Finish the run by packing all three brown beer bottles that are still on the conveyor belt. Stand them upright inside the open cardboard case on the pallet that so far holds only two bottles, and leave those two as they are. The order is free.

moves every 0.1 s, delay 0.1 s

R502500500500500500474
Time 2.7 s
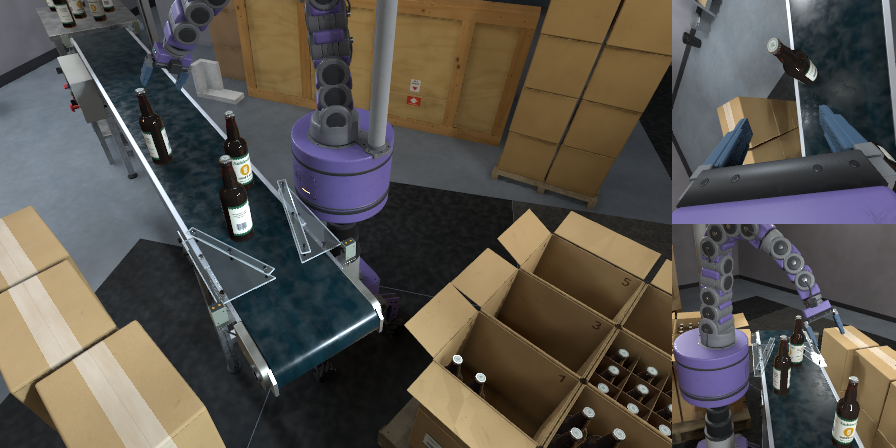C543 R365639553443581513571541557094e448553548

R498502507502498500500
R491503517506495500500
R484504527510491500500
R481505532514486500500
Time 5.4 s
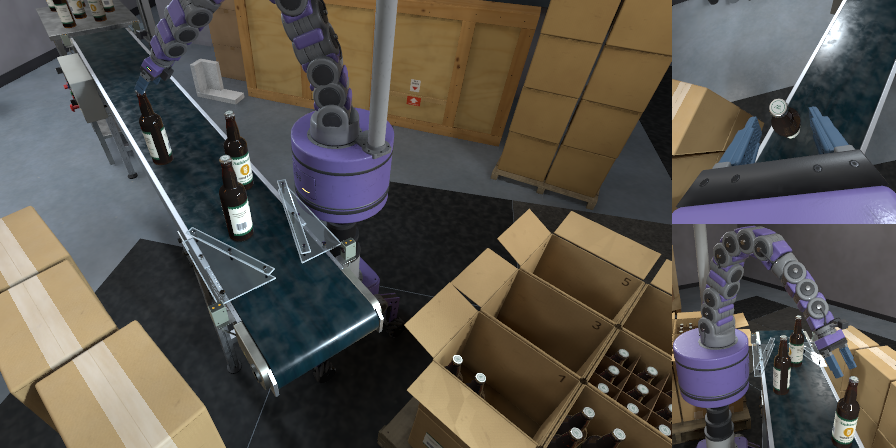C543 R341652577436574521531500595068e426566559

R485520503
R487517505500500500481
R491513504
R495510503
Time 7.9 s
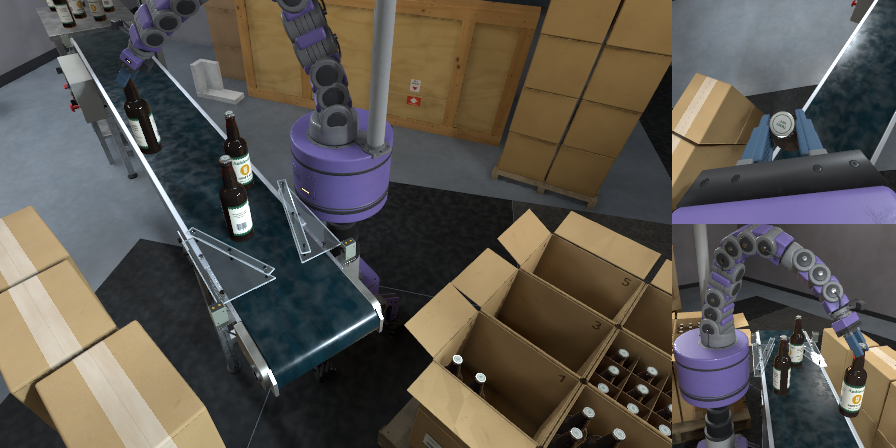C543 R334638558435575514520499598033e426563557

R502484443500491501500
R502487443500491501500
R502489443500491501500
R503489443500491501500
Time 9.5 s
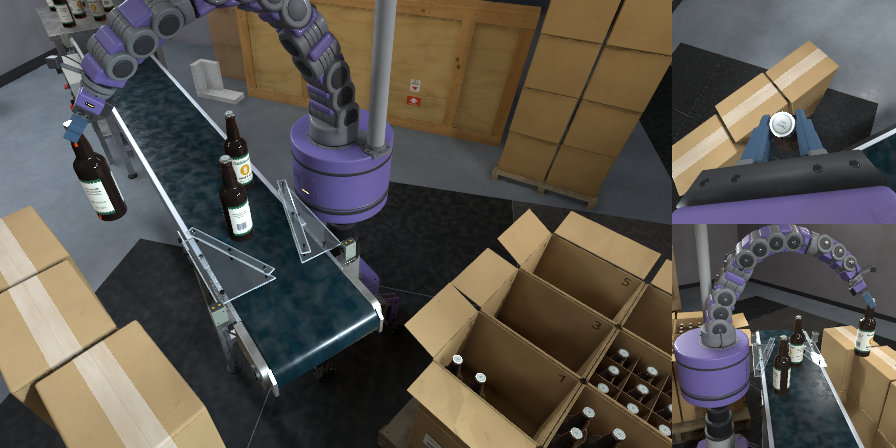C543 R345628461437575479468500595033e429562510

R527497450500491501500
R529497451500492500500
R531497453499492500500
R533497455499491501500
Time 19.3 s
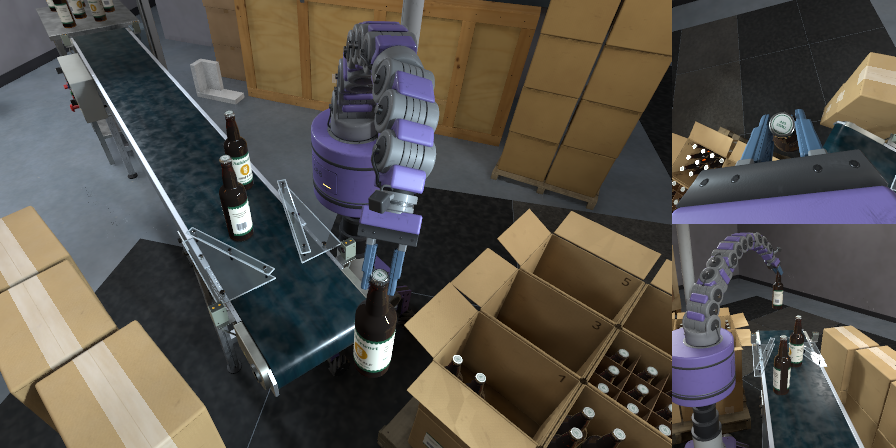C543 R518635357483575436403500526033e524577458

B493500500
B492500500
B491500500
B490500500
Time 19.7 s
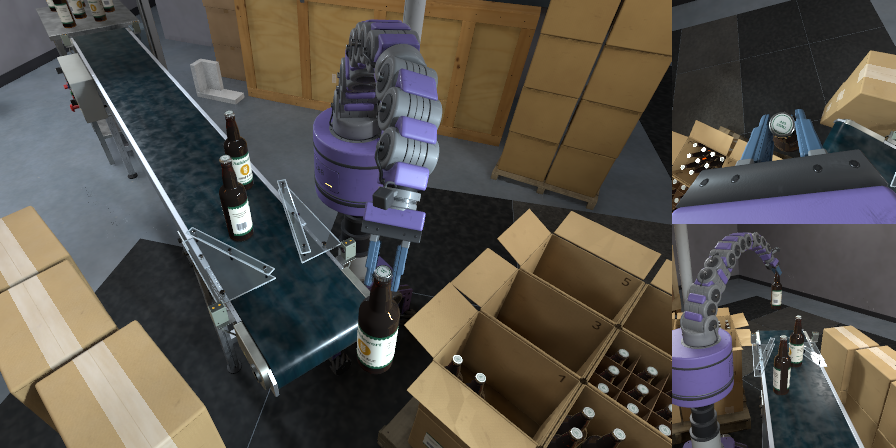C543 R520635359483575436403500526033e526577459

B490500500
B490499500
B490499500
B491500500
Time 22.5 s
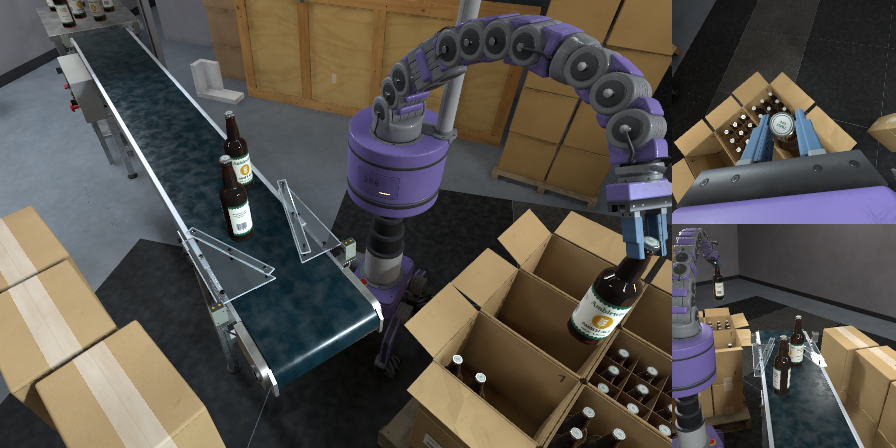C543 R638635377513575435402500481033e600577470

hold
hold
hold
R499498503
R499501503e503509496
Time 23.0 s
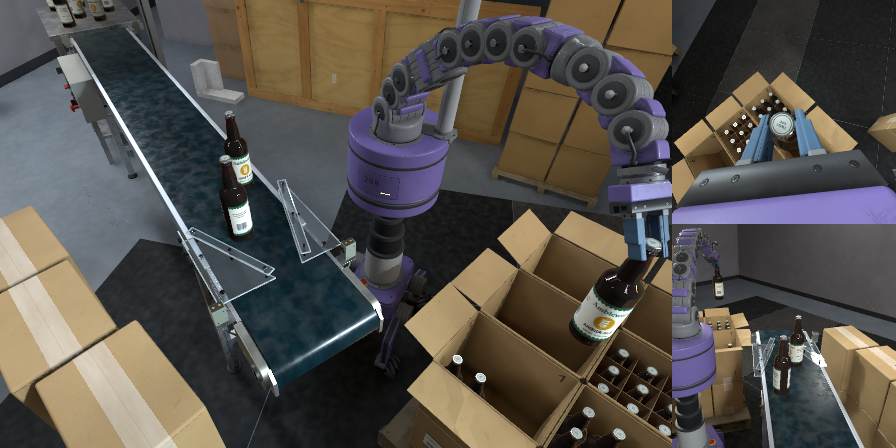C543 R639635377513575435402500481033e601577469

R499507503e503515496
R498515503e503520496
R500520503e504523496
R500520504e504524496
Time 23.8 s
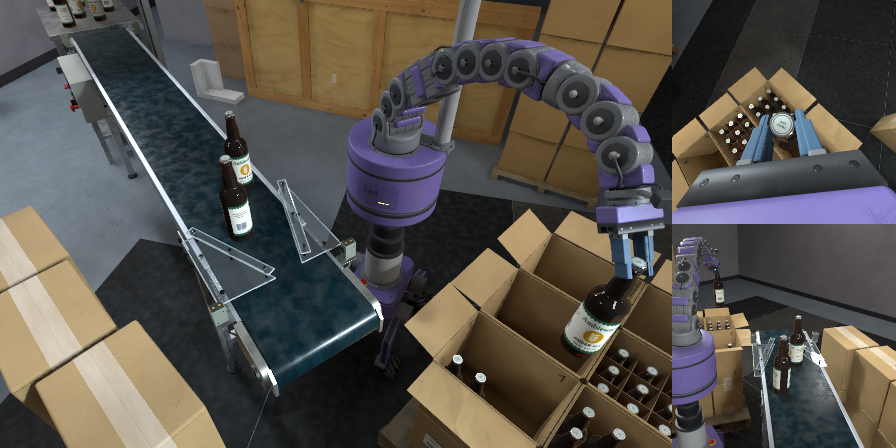C543 R639650377513575435402500481033e601592469

R498513503e503521497
R499517503e503523497
R500515504e504522497
R499514503e503522497
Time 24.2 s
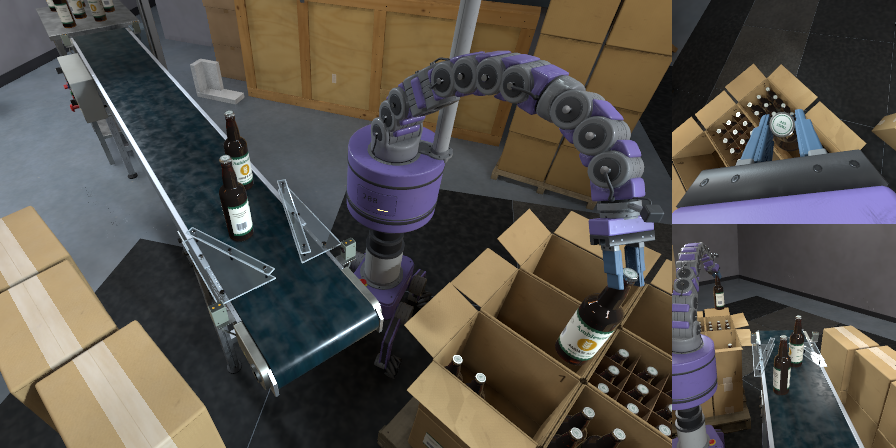C543 R639658377512575435402500481033e601600469

R499515503e503523497
R499518503e503524496
R499515503e503522497
R499514503e503522497
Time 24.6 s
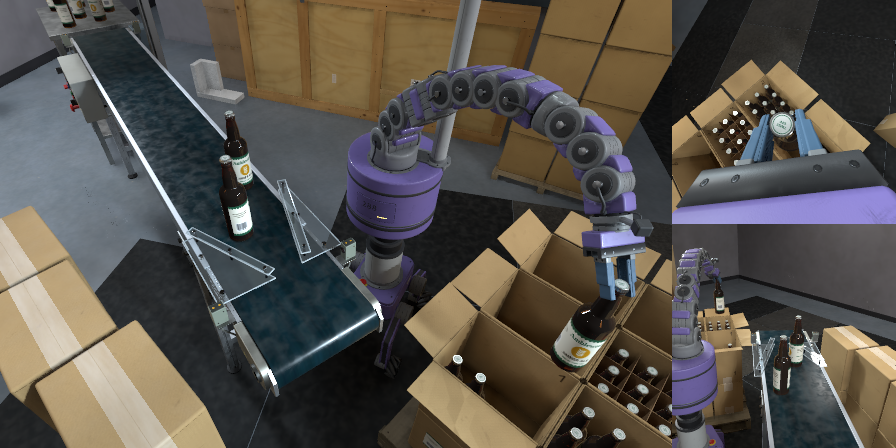C543 R639666377512575435402500481033e601608469

R499511503e503521497
R499506502e503516497
hold
hold
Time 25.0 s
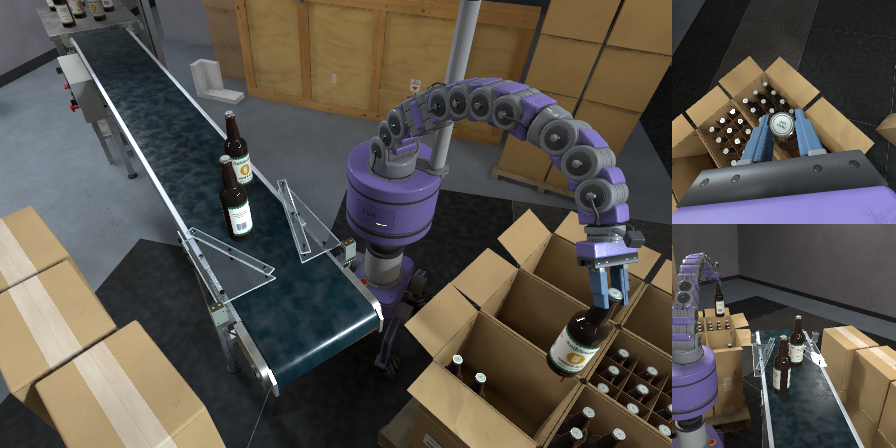C543 R639671377513575435402500481033e601613469

hold
hold
hold
hold
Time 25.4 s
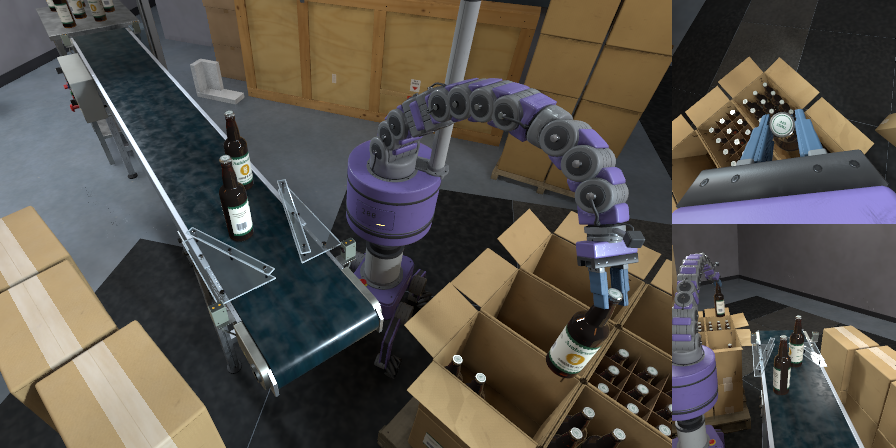C543 R639671377513575435402500481033e601613469

hold
R499505503
R498514502
R495523499
R491529496
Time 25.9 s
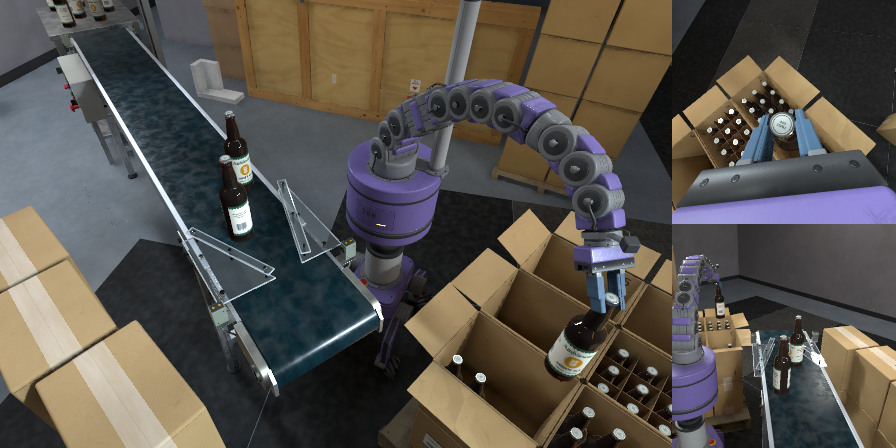C543 R638676376513575435402500481033e601615469

R488535491499501500500
R485541488
R482545487499501500500
R483547488499501500500
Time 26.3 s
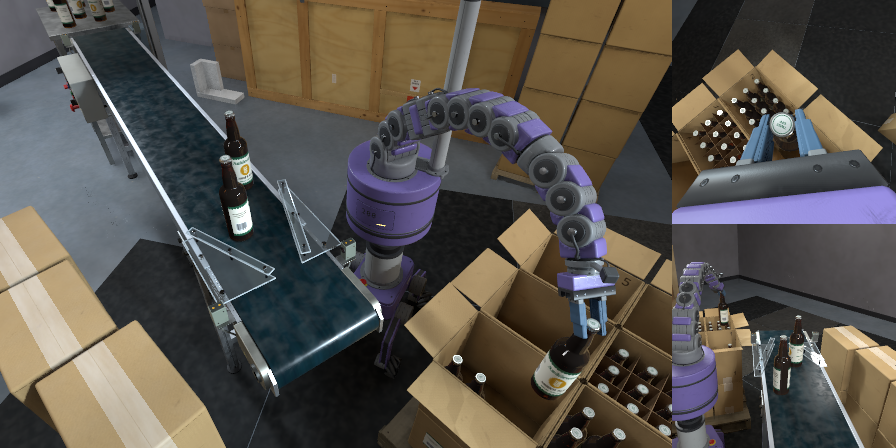C543 R633693371512575435402500482033e600623463

R488549493499501500500
R493552497
R496553501
R498551502
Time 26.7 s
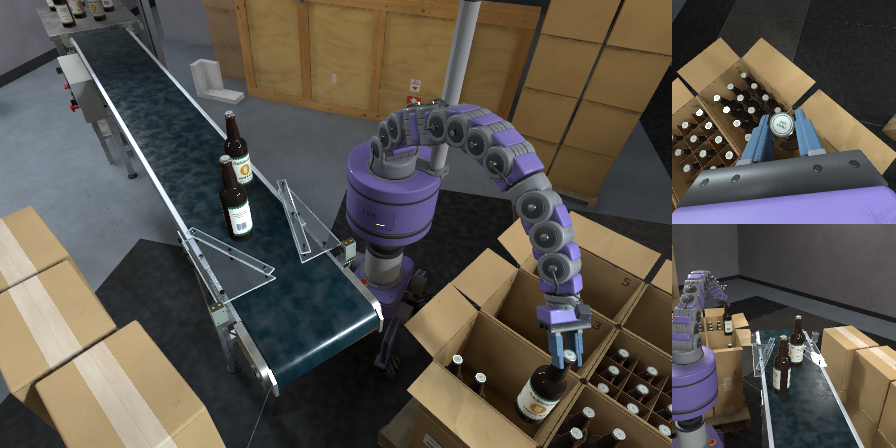C543 R629716366510575434401499484033e599638456

R500554504
R500553503499500499500
R500552503
R499553504
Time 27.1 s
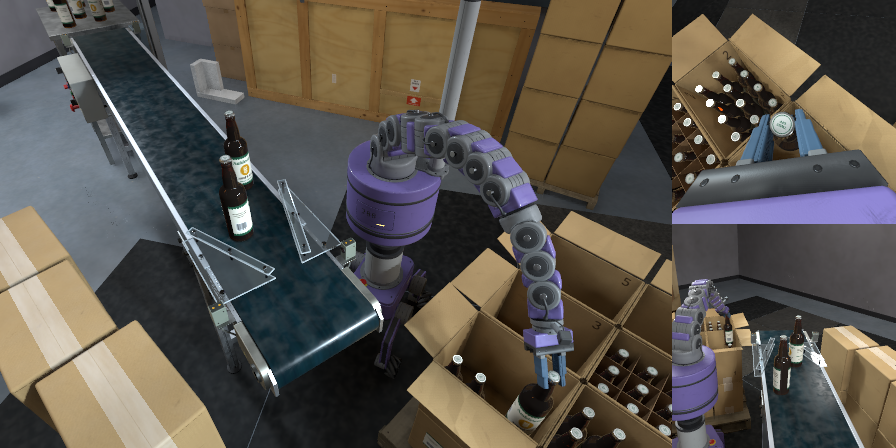C543 R629743366510575434401500484032e600660451

R499553504
R500553504
R500550503
R499545503
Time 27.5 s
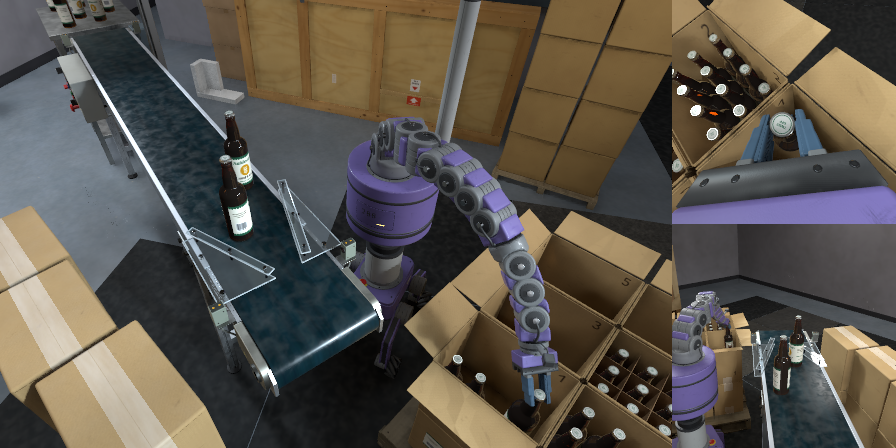C543 R629764366510575434401499484032e598677448

R498540503
R499534503
R500526503
R500520503
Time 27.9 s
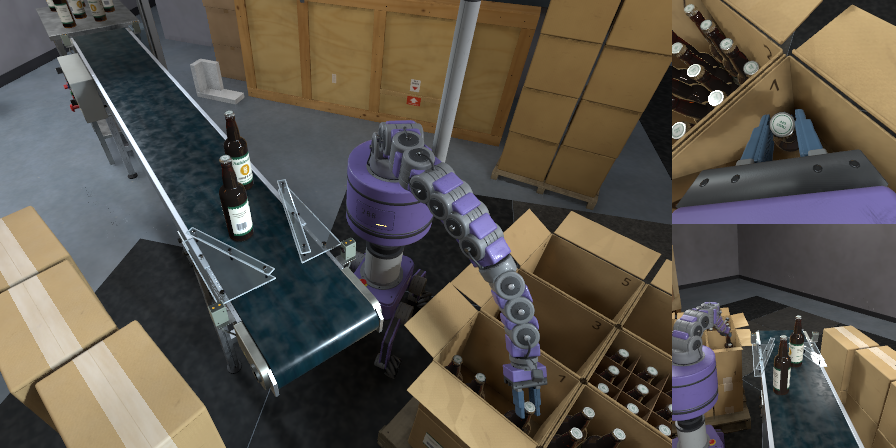C543 R629782367510575434401500484032e595696447

R499514503e505514500
R499509503
R500504502
R499504503e507505500
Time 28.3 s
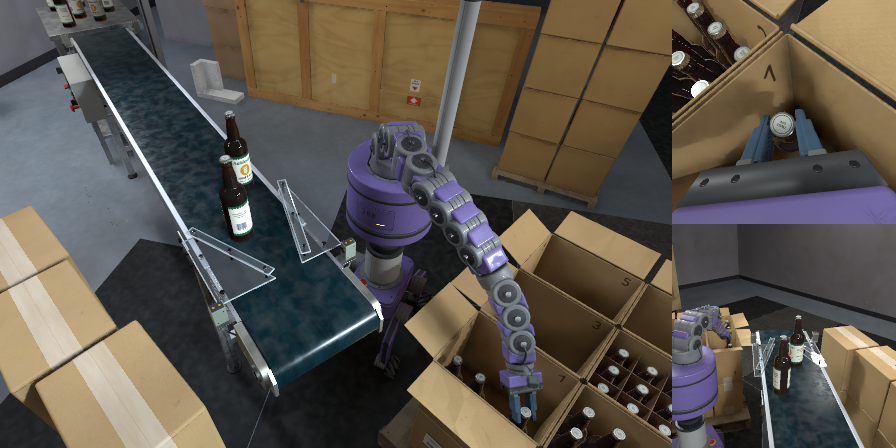C543 R629789366511575434401500484032e595703447

Re506500500
R499498503
hold
hold
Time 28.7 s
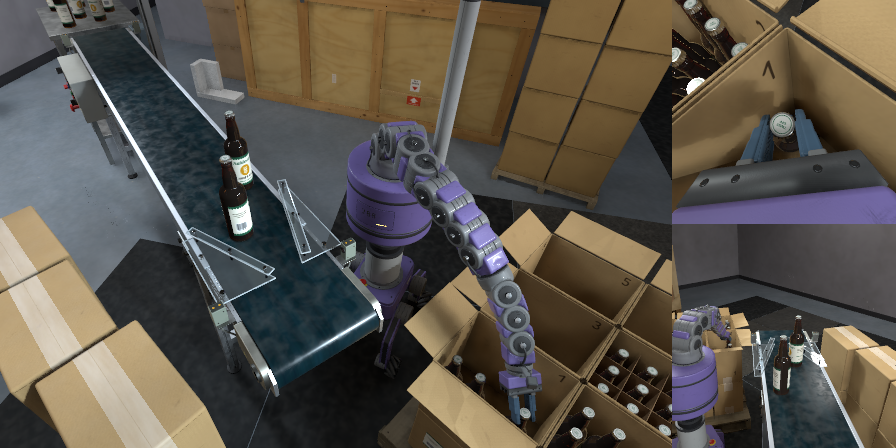C543 R629790366511574434401500484032e596705447

R499500502500500500516
hold
hold
hold
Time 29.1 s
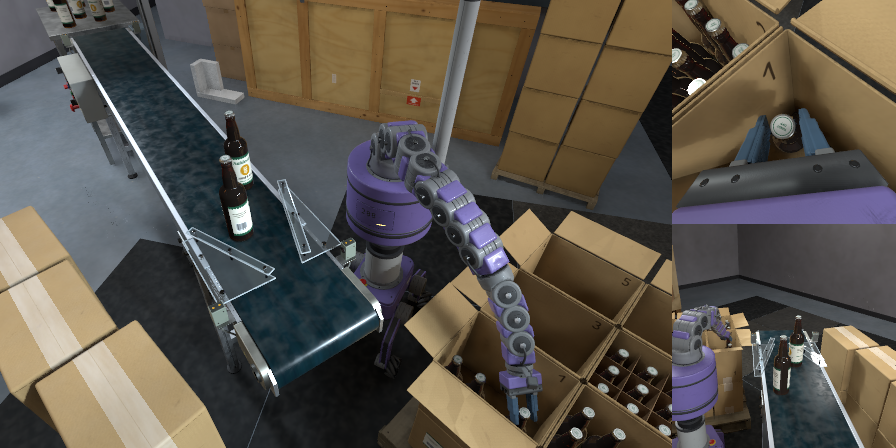C543 R629790366511574434401500483047e597705447

R499499502
R499490502
R499479502
R499467503
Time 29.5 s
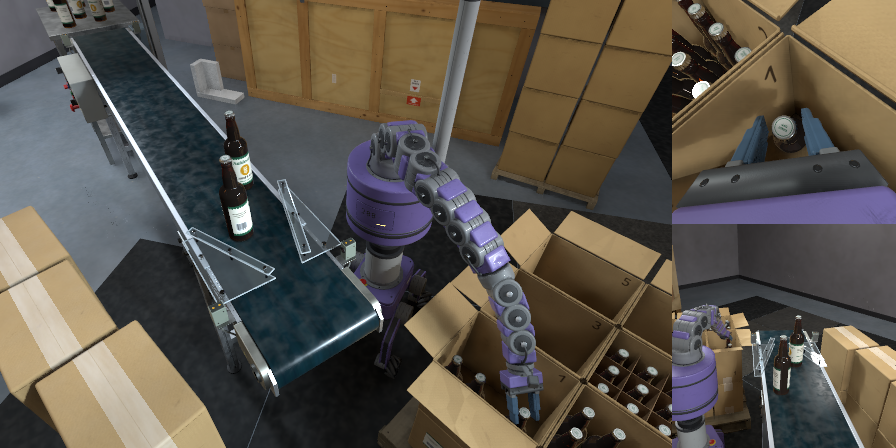C543 R629785366511574434401500484048e597700446

R499459503
R498450502
R495448505501501500500
R491444507501502500500
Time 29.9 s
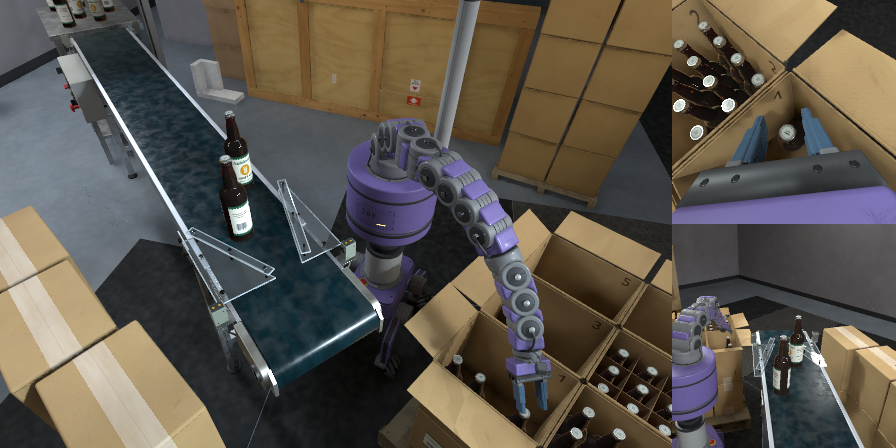C543 R628769366511574434401500484048e598686447

R485446511501503500500
R479449513501504500500
R475452515501505501520
R470455518501506501500
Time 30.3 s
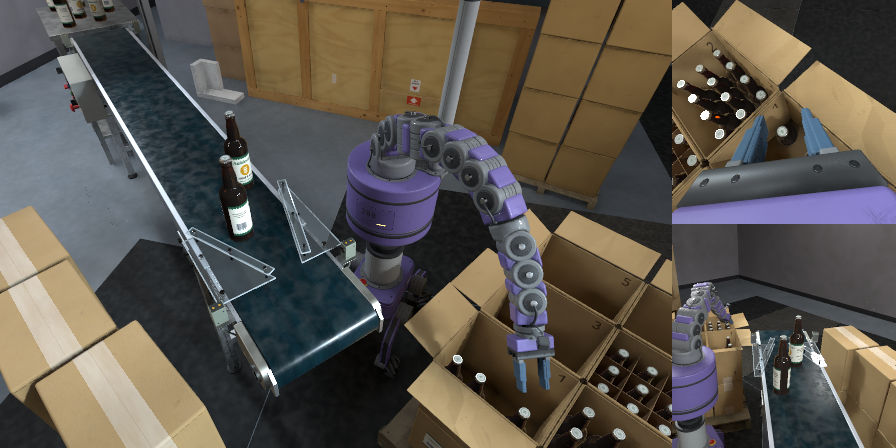C543 R621746370508574434401500488048e598662451

R469456518501506500500
R466458519502506500500
R465461521502507500500
R464463522502507500500
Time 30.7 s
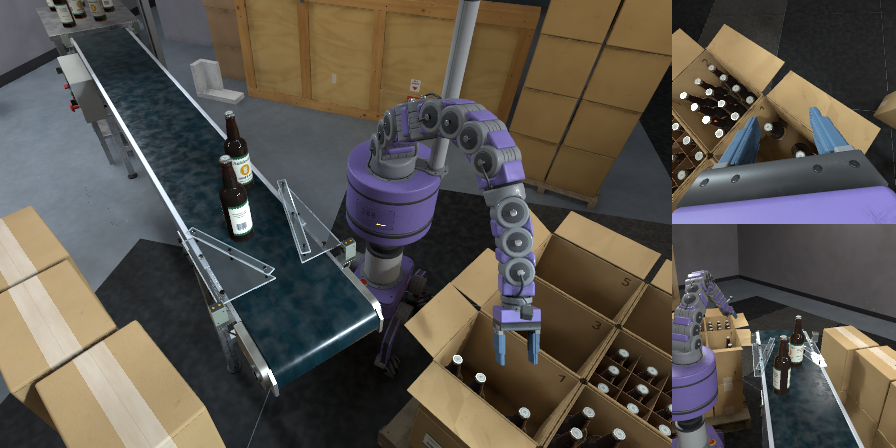C543 R607727377503575434400500497068e594641459

R462464523502507501500
R461465523501508501500
R459467524501509500500
R458467523502509500500
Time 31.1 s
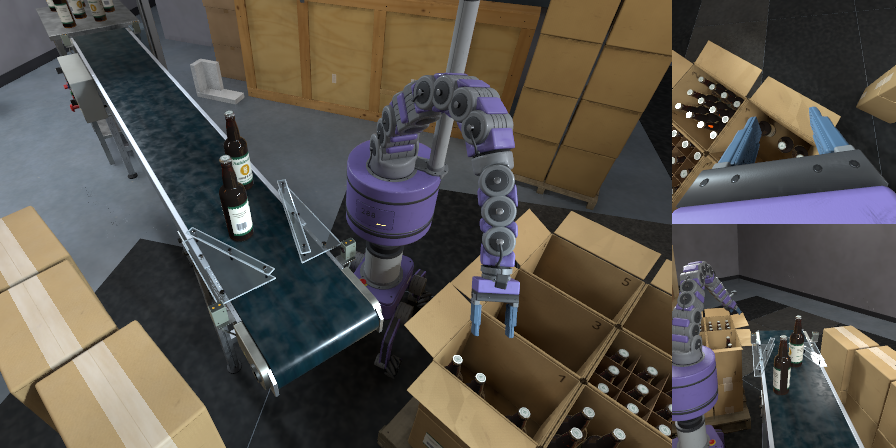C543 R590712387495575434400500508068e586625468

R458470524502509500500
R459470524501509500500
R457472526502510501500
R456473526502511501500
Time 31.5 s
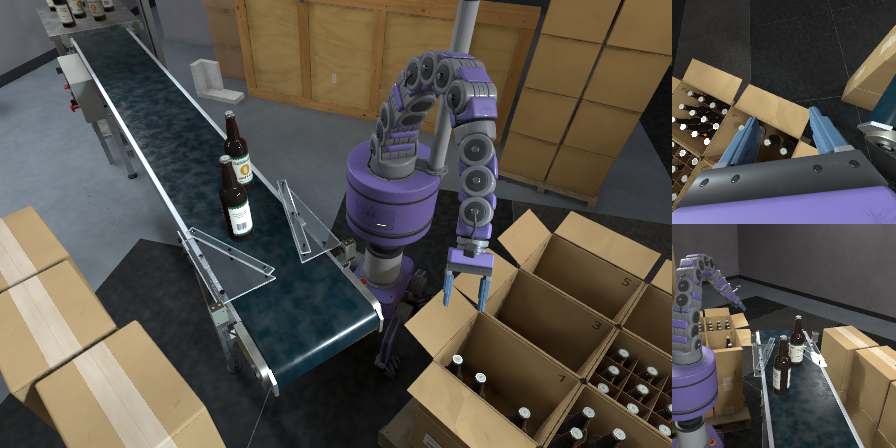C543 R572699396487576436402501520068e576611478

R455473525502511500500
R455473526501511500500
R455475527502512500500
R454475528502513500500
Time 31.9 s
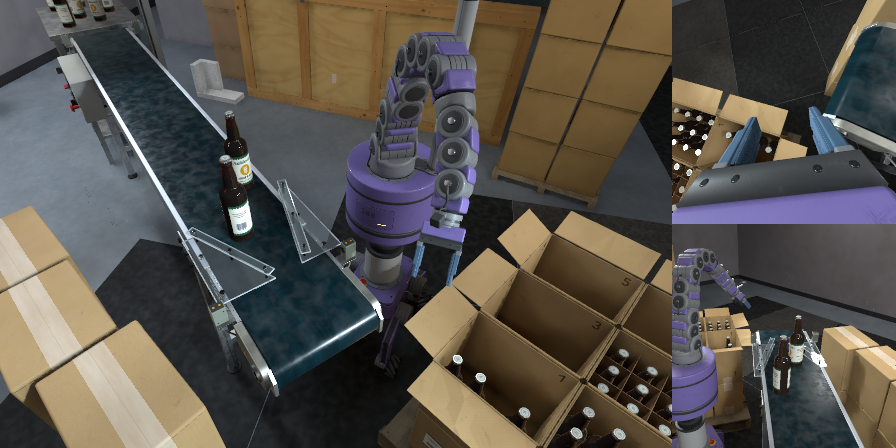C543 R553687407478577440406501535068e565600487

R454476528501513500500
R454476528501513500500
R454477529502513500500
R454478529502514500500
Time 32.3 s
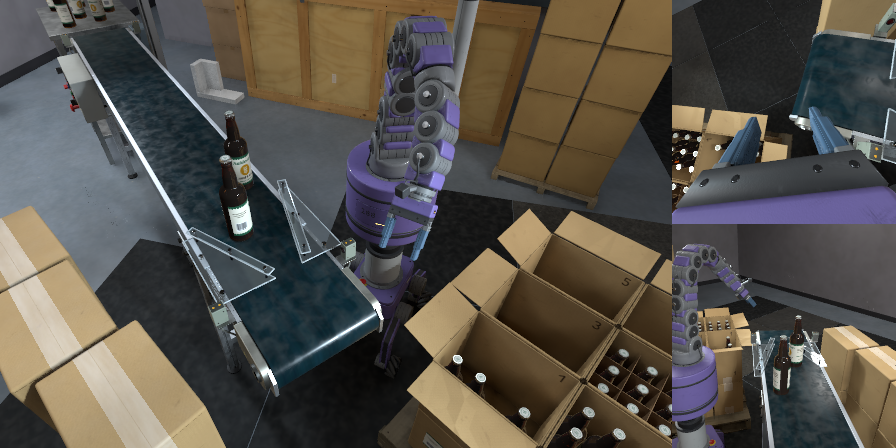C543 R534676418469578446414501552068e553592498

R453478530501515500500
R453479531501515500500
R453480531501515500500
R454480532501515500500
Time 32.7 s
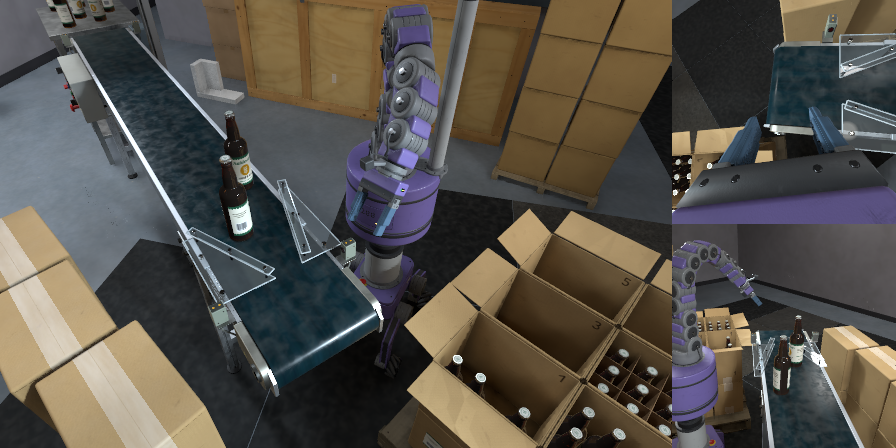C543 R514667430459579455427501568068e543587507

R454481533501516501500
R453481533501516500500
R454481534501516500500
R455482535501516500500
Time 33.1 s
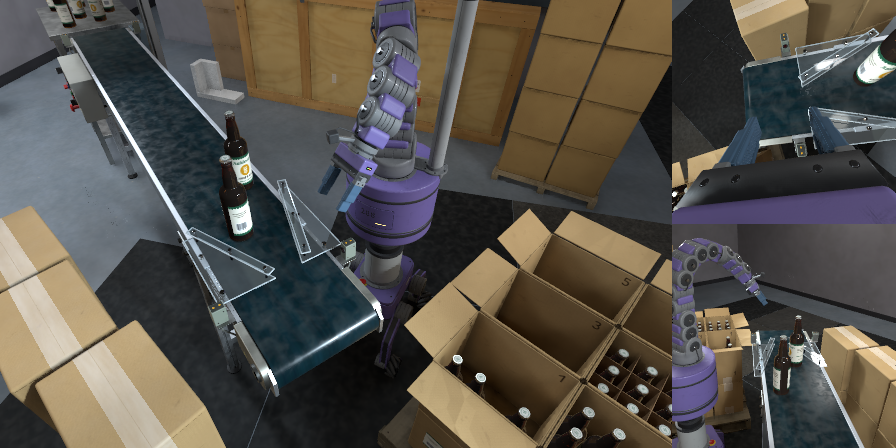C543 R494659444451580466444501583068e534583516

R455483537501517500500
R456484537501517500500
R456485538501517500500
R457485539501516500500
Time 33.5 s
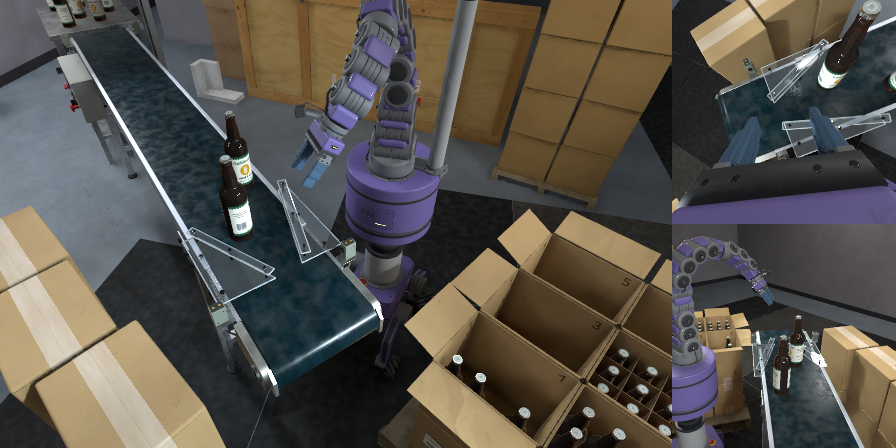C543 R473651460445581480468501595068e524580525

R458485541501516500500
R461487543501517500500
R463488544501517500500
R464488546501517500500
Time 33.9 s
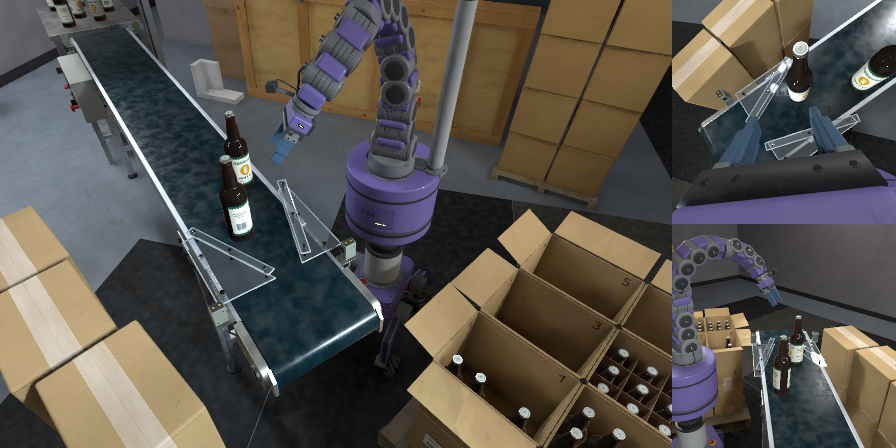C543 R456645477443582494491500600068e518578531

R466488548500517500500
R469490550500516500500
R472491552501516500500
R475493553501517500500
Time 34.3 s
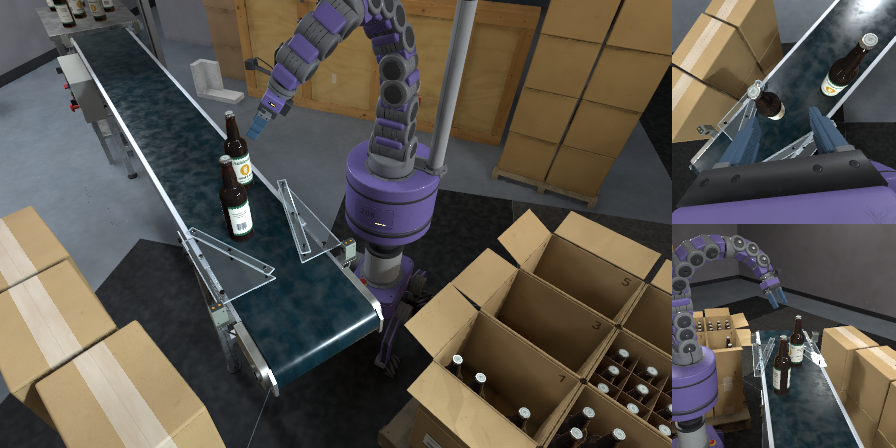C543 R444640495444582506511501599068e513577537

R477495554501517500500
R479498556501516500500
R481501555500515500500
R483506549500514500500
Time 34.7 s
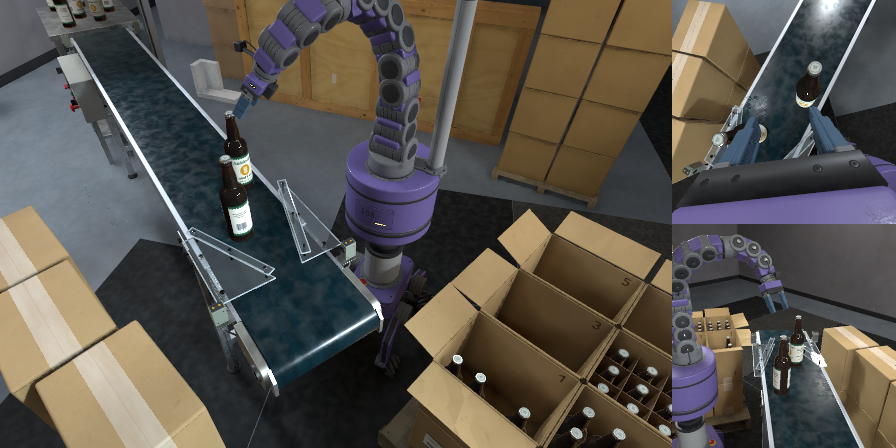C543 R434638518447583519534500594068e509578545

R485511542501512500500
R486516531501509500500
R489516520500506500500
R494510511500504500500
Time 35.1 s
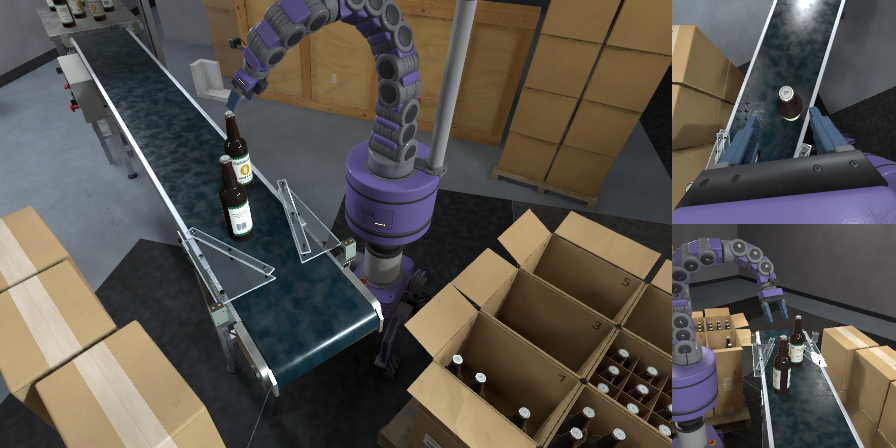C543 R427644534451583527549500587068e503580551

hold
hold
R502500501
hold
hold
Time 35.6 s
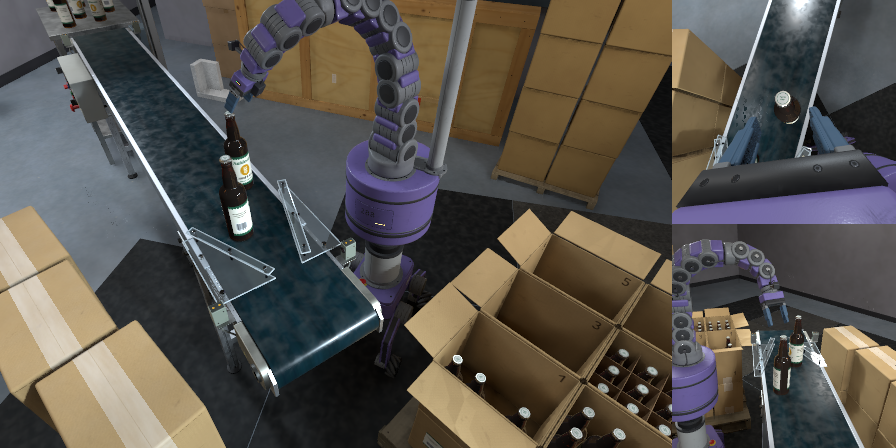C543 R426645535452583528550500586068e502581551

R503501500
R504501499
hold
hold
hold
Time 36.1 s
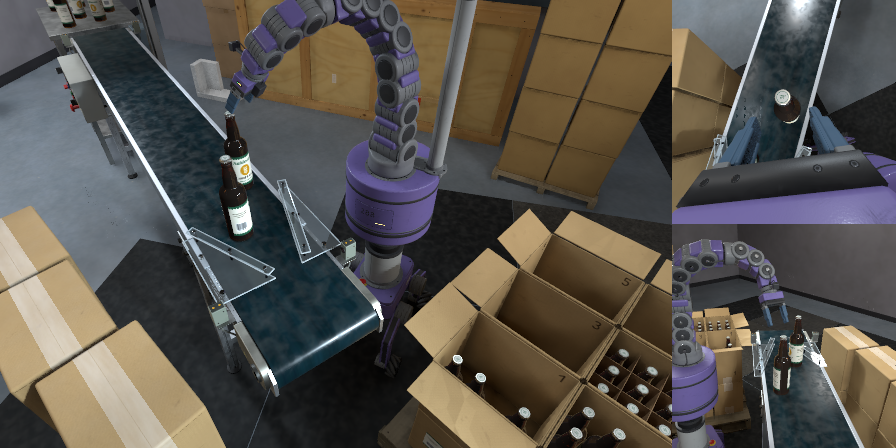C543 R426645534452583528550500586068e502581551

R496508504
R489517508
R485523511
R484525512500500501490
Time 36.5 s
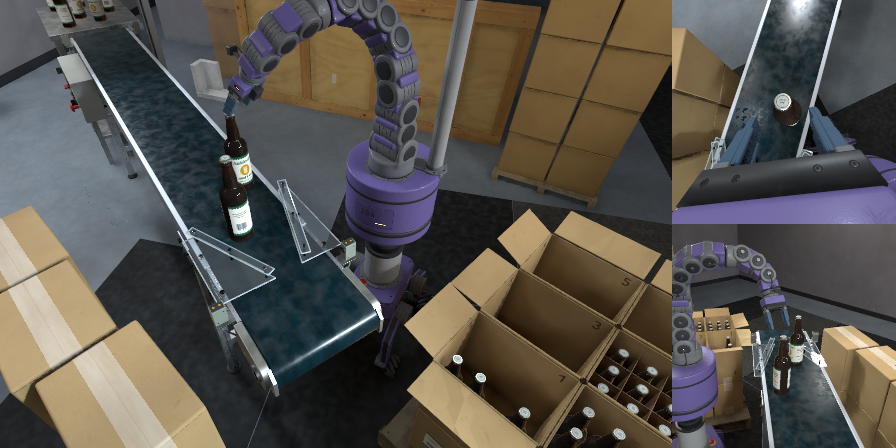C543 R423649536452583528550500586068e500582551

R486526510
R489525509500499500486
R492520507
R494514505
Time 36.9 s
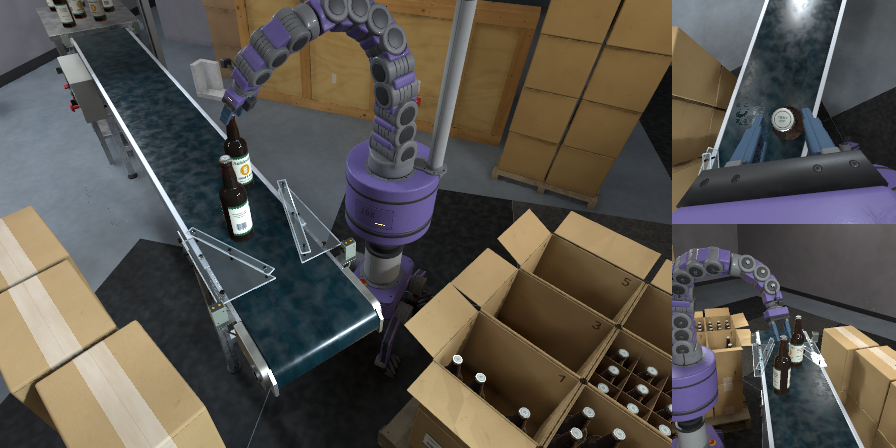C543 R416660540452583528550500587048e494587552

R498507503
hold
hold
R502500500500500501460
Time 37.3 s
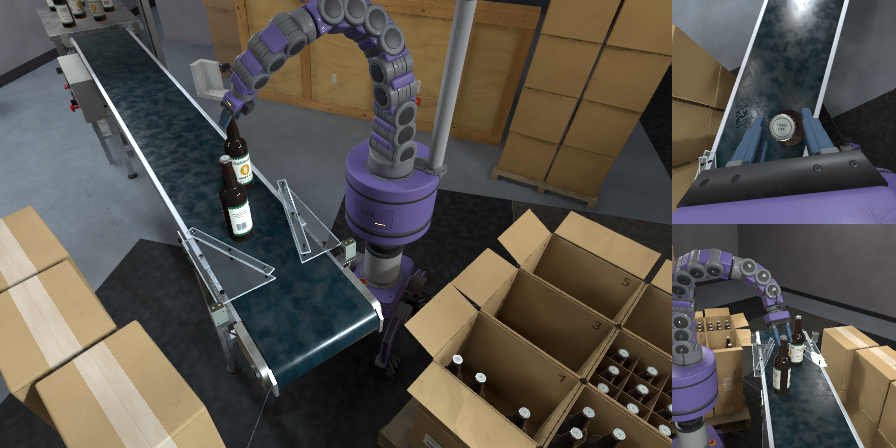C543 R415663541451583528550500587048e492589552

R501500500500500500460
R501500500500500500460
R501500500500500500465
hold
